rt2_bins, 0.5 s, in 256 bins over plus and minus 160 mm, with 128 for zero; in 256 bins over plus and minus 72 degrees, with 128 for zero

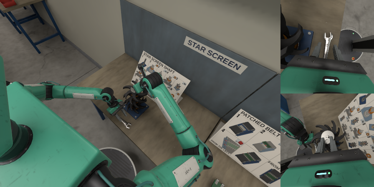R 540 28 295, 17 55 -82, 96 -29 0, 18. L 403 56 65, -7 -54 -84, -99 12 0, 42. Base. Camera 147 -255 956, 46 30 -83, 57 -82 2

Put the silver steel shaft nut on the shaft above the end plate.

0 133 143 117 128 128 128 255 128 128 128 128 128 128 158 128 128 128
